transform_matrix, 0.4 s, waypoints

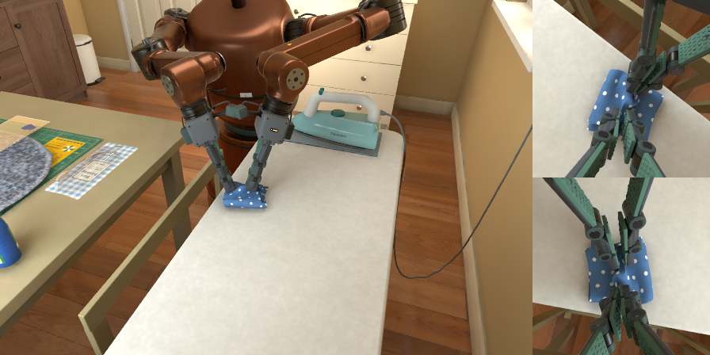R 811 230 739, 7 38 -92, 87 43 24, 2. L 795 288 747, 27 -21 -94, -89 -43 -16, 7. Camera 1494 565 1302, -77 -27 -59, -33 94 0
right matrix: -0.486 0.871 0.067 0.811 0.820 0.428 0.381 0.230 0.303 0.240 -0.922 0.739; gripper: 0.002
left matrix: 0.371 -0.887 0.274 0.795 -0.876 -0.432 -0.213 0.288 0.308 -0.161 -0.938 0.747; gripper: 0.007

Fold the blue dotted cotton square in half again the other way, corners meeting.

right matrix: -0.494 0.868 0.051 0.805 0.817 0.443 0.370 0.241 0.298 0.224 -0.928 0.725; gripper: 0.000
left matrix: 0.391 -0.884 0.257 0.789 -0.867 -0.447 -0.218 0.299 0.308 -0.138 -0.941 0.734; gripper: 0.004
